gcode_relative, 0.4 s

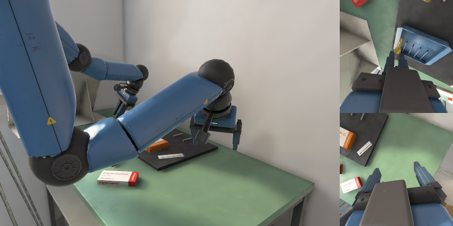R 528 -209 145, 44 31 -84, 57 -82 0, 94. L 563 414 66, -38 32 -87, 0 -94 -34, 15. Base. Camera 27 -622 405, 61 74 -28, 77 -63 2

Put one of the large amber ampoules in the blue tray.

T2 G91 G1 X0.8 Y0.1 Z-2.3 A0.0 B0.0 C0.0 S12.0
